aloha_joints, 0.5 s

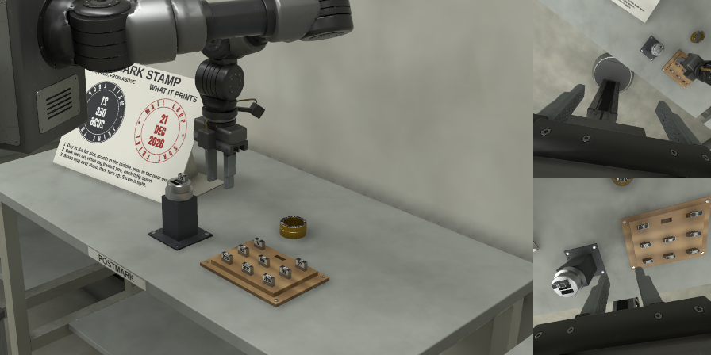R joints 96 50 -119 132 -68 -13 12, 371 -318 169, 0 0 -100, -39 -92 0, 40. L joints 146 -3 -96 111 -54 47 -143, 313 -50 510, 0 0 -100, 0 -100 0, 110. Torso joints 895. Camera -1116 -1026 890, 85 35 -40, 38 -92 1
[2.547, -0.057, -1.681, 1.934, -0.947, 0.826, -2.498, 1.00, 1.676, 0.865, -2.084, 2.303, -1.195, -0.230, 0.209, 0.37, 0.895]

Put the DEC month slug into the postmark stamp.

[2.546, -0.056, -1.683, 1.935, -0.947, 0.825, -2.500, 1.00, 1.571, 1.034, -2.152, 2.224, -1.094, -0.338, -0.058, 0.37, 0.895]
